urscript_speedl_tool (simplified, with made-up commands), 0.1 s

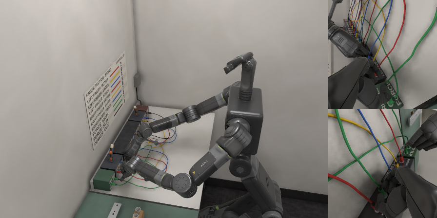R -241 1263 1476, -52 77 36, -27 25 -93, 7, tips 18 31 107, 18 62 108, 6 43 69, -10 40 60, -22 40 54. L -252 1241 1273, -63 78 -1, -22 -20 -95, 7, tips 17 -31 106, 18 -63 108, 6 -43 74, -10 -40 66, -21 -39 60. Base. Camera 1296, -1 53 85, 100 1 0

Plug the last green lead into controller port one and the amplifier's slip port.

right: speedl(in_tool([0.006, -0.011, -0.001, -0.02, -0.05, -0.02]), a=5)
right: rq_move(238)
right: set_thumb([0.000, 0.000, 0.000])
right: set_index([0.000, 0.000, 0.000])
right: set_middle([0.000, 0.000, 0.000])
right: set_ring([0.000, 0.000, 0.000])
right: set_little([0.000, 0.000, 0.000])
left: speedl(in_tool([0.000, 0.000, 0.000, 0.00, 0.00, 0.00]), a=5)
left: rq_move(236)
left: set_thumb([0.000, 0.000, 0.000])
left: set_index([0.000, 0.000, 0.000])
left: set_middle([0.000, 0.000, 0.000])
left: set_ring([0.000, 0.000, 0.000])
left: set_little([0.000, 0.000, 0.000])
set_base([0.000, 0.000, 0.00])
